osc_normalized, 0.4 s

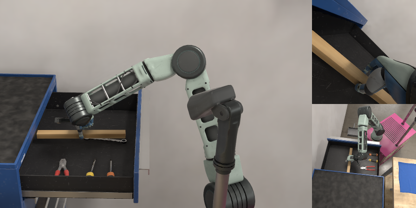R 863 73 47, 10 -11 -99, 70 -70 15, 15, tips 12 19 104, 14 57 105, 5 37 56, -8 34 51, -18 33 46. Camera -409 1000 985, 61 -64 -46, -71 -70 3

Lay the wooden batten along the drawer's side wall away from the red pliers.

[0.404, -0.418, -0.008, 0.000, 0.000, 0.000, 0.99, 0.000, 0.000, 0.000, 0.001, -0.010, 0.002, 0.000, 0.000, -0.010, 0.001, -0.001, -0.013, -0.002, 0.007, -0.013]
